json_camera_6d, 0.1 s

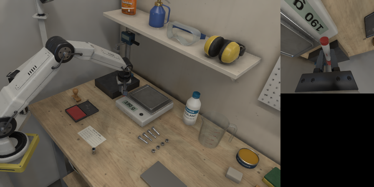R -96 -24 1190, -14 58 80, -96 10 -25, 15. Camera 820, 8 -80 -60
{"arm": {"position": [-0.096, -0.024, 1.190], "rotation": [0.226, 0.805, -0.549, -0.964, 0.103, -0.245], "gripper": 0.015}}

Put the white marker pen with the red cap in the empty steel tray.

{"arm": {"position": [-0.042, -0.029, 1.183], "rotation": [0.156, 0.815, -0.557, -0.982, 0.069, -0.175], "gripper": 0.000}}
